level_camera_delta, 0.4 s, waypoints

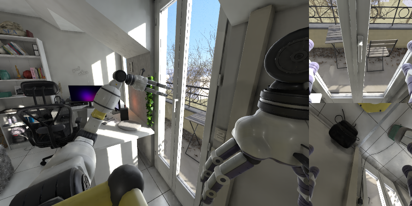R 258 315 212, 0 100 0, -95 0 31, 202, tips 29 -117 235, 29 116 235, -29 116 235, -29 -116 235. L 33 153 968, 82 34 45, 48 0 -88, 202, tips 30 117 234, 29 -117 235, -29 -117 234, -29 116 235. Camera 1493, 0 27 96, 100 0 0

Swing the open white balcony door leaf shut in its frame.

done
